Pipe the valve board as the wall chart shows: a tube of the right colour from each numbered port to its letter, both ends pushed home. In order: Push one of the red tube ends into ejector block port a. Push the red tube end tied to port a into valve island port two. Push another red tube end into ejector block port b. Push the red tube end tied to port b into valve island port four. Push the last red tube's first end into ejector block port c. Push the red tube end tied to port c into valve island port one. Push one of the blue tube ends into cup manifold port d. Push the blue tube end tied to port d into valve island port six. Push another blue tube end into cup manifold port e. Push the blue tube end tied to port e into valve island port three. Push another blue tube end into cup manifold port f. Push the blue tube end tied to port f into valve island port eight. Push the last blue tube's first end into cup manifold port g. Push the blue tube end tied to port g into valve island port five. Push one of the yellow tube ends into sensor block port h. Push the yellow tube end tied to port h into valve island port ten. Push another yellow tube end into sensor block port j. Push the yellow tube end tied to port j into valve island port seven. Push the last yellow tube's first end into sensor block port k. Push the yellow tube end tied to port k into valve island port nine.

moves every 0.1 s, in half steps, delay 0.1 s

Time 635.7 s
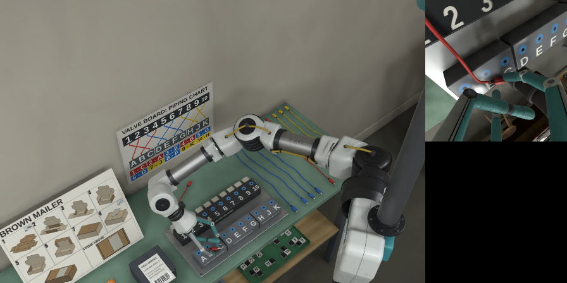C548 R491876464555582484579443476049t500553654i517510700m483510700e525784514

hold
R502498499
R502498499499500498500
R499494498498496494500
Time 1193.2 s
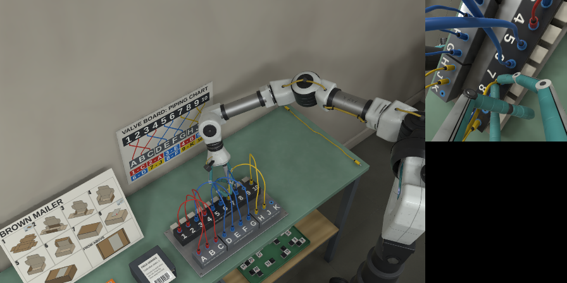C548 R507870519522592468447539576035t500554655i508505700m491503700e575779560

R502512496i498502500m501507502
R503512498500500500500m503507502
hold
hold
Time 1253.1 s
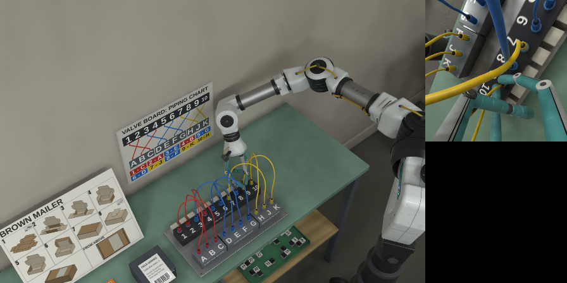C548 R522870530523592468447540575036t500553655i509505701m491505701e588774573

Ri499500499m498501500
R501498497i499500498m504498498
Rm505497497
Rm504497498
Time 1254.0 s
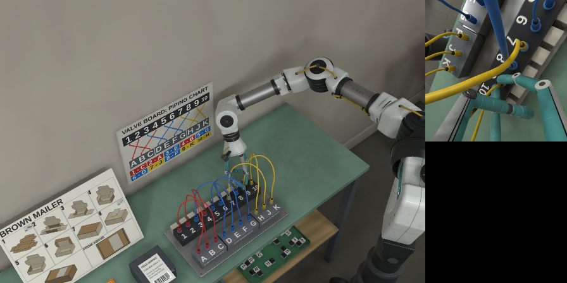C548 R522870530523592468447540575034t500553655i508504700m492504699e588774573

R502506499i498502499m506501498
R502508499i497503498m504504499
R502508499i496505498m501508500
R500510500i495506499m498511502
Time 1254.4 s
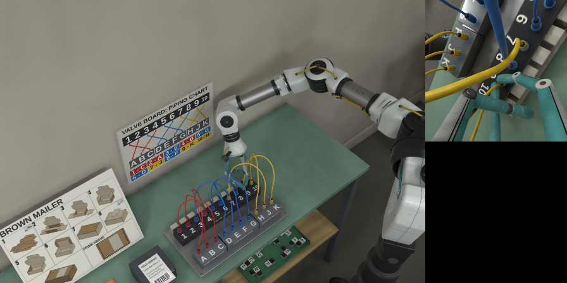C548 R522871530523592468447540575032t500553655i509503699m495501698e588775573

R500512500i494507501m496514504
hold
hold
Ri502500502m499504503
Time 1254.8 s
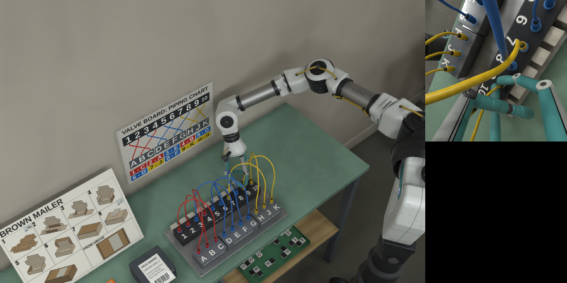C548 R522871529523592467447540575032t500553655i506504699m493502698e588775573

Ri504500502m499506504
Ri505501502m499509504
Ri504505502m498516505
Ri501507501m497522505
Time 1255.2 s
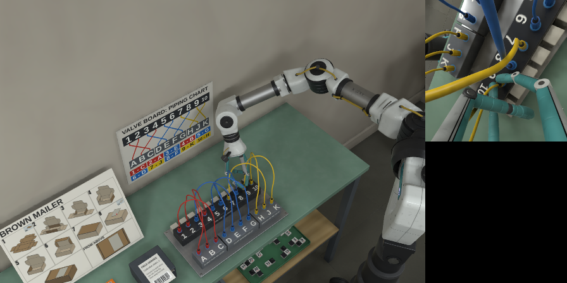C548 R522871530523592467447540575033t500553655i510502700m493498699e588775573

R502500499i497507499m494524505
R502494499i493504497m491526504
R502494499i490499496m490527504
R501498502i488493495m491527503
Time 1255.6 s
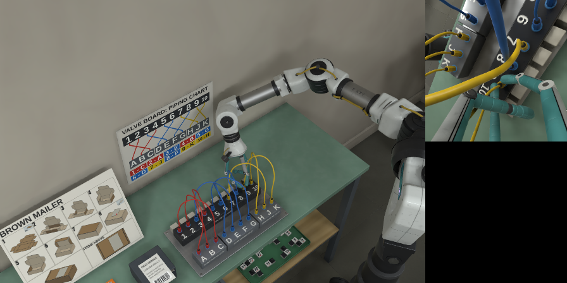C548 R522871529523592467447540575038t500553655i510510700m492503700e588775573

Ri489489496m501500499
Ri491487496m506483497
Ri494488498m508480497
Ri497494500m506486498
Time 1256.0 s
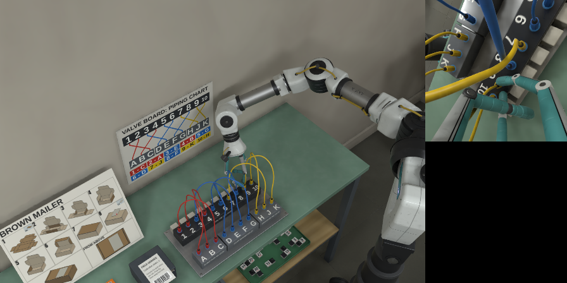C548 R522871530523592468447540575041t500553655i504500698m487519702e588775573

Ri505504503m507487497
Ri509511503m501494499
Ri508515501m500500499
Ri504517499m495511501
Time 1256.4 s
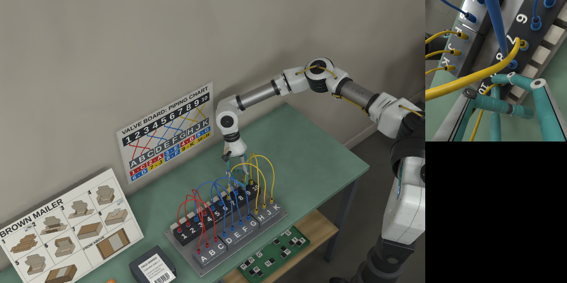C548 R522870530523592468447540575034t500553655i508501699m491503700e588775573

Ri503515497m492519502
Ri506512497m491522501
Ri509501501m496505501
Ri506494503m500491499
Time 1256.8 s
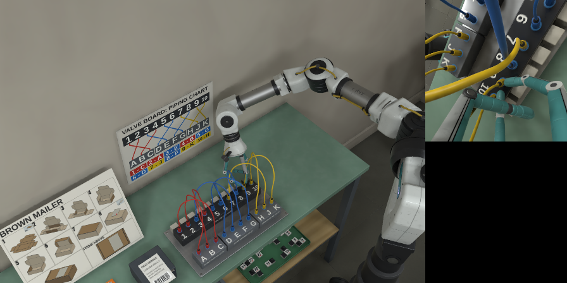C548 R522871530523592468447540575058t500553655i514519696m482525701e588775573

Ri502492503m502486499
Rm501491498
Ri499497500
Rm500498499
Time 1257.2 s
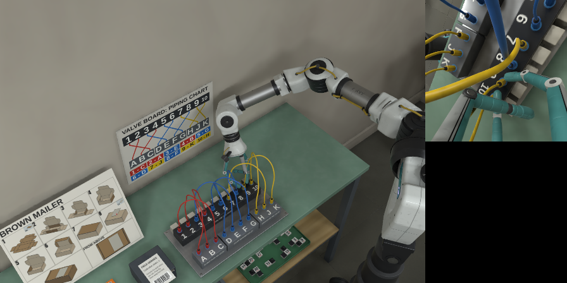C548 R522871530523592468447540575050t500553655i518511699m483511700e588775573

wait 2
R492484510
R482472524503500501500
R470460539505500504500
R468456545509500506500
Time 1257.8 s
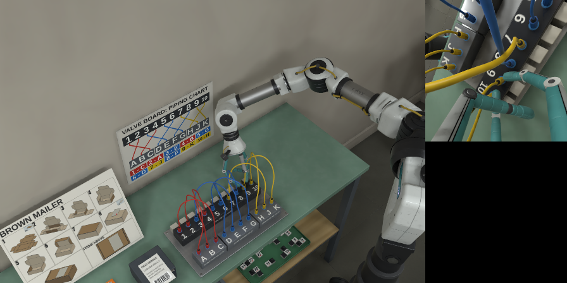C548 R520868532523592468447539575049t500553655i518510699m483510699e588773573

R466460547512500507500e490474492
R468464543513500508500e490470492
R474474534513500508500e491476494
R479478526510500508500e495484496
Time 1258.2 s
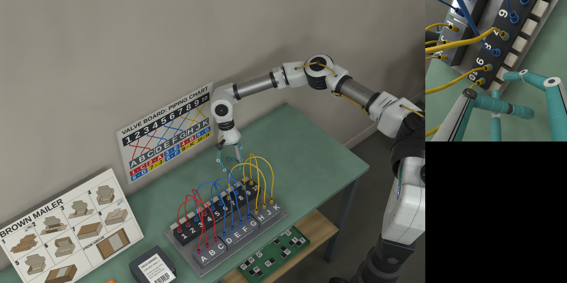C548 R514862541519595474445532577049t500553655i518510699m483510699e586768572

R491488516e496494498
R496492508504500502500e499500498
hold
hold
